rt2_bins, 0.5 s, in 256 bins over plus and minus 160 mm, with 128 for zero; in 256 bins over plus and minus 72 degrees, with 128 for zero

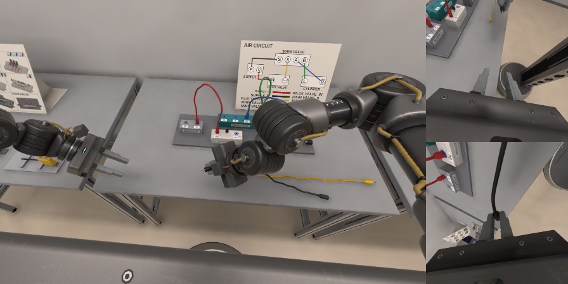R 381 33 156, 26 53 -81, -77 -39 -50, 13. L 364 306 154, 0 -77 -64, -100 -1 0, 34. Base. Head 5 54. Camera 123 6 656, 58 5 -81, 8 -100 0

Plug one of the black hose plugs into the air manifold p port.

0 156 199 127 86 88 172 255 128 128 128 128 128 128 175 128 128 128 128 128
